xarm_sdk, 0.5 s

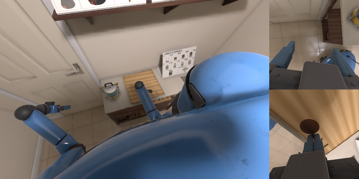R 433 -321 112, 12 -30 -95, 77 -58 28, 6. L 549 323 278, 38 -20 -90, -48 -88 0, 94. Base. Camera 88 -33 935, 43 -24 -87, -49 -87 0
right.set_servo_cartesian([432.7, -321.0, 112.5, 163.5, 9.5, 50.3])
right.set_gripper_position(54)
left.set_servo_cartesian([548.8, 322.6, 278.1, -179.9, -25.5, -28.6])
left.set_gripper_position(850)
base.move(0.0, 0.0, 0.0)

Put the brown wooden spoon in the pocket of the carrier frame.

right.set_servo_cartesian([466.0, -216.1, 139.4, 160.2, -16.0, 32.0])
right.set_gripper_position(4)
left.set_servo_cartesian([548.6, 322.8, 278.1, -179.9, -25.5, -28.6])
base.move(0.1, -0.2, 0.0)
